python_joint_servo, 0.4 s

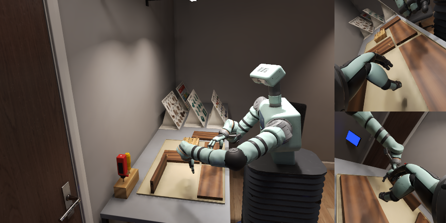R joints 42 11 -49 127 38 -88 68, 370 128 168, 16 47 -87, 71 56 44, 45, tips 13 11 104, 18 68 105, 4 68 105. L joints 68 65 -65 91 137 -71 -25, 491 195 92, -20 -4 -98, -23 97 1, 45, tips 13 -10 104, 18 -68 105, 4 -68 106. Torso joints 230. Base. Camera 349 1390 821, 21 -93 -31, -98 -21 -4
right.servo_j([0.739, 0.189, -0.847, 2.219, 0.662, -1.536, 1.195])
right.gripper.move(0.045)
right.move_thumb(0.013, 0.011, 0.104)
right.move_index(0.018, 0.068, 0.105)
right.move_middle(0.004, 0.068, 0.105)
left.servo_j([1.180, 1.138, -1.136, 1.586, 2.390, -1.233, -0.442])
left.gripper.move(0.045)
left.move_thumb(0.013, -0.010, 0.104)
left.move_index(0.018, -0.068, 0.105)
left.move_middle(0.004, -0.068, 0.106)
torso.move(0.230)
base.move(0.000, 0.000, 0.000)

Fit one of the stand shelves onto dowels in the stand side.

right.gripper.move(0.044)
right.move_thumb(0.013, 0.011, 0.105)
right.move_index(0.018, 0.067, 0.105)
right.move_middle(0.004, 0.069, 0.105)
left.servo_j([1.168, 1.119, -1.116, 1.577, 2.528, -1.363, -0.520])
left.move_thumb(0.012, -0.010, 0.104)
left.move_index(0.018, -0.068, 0.106)
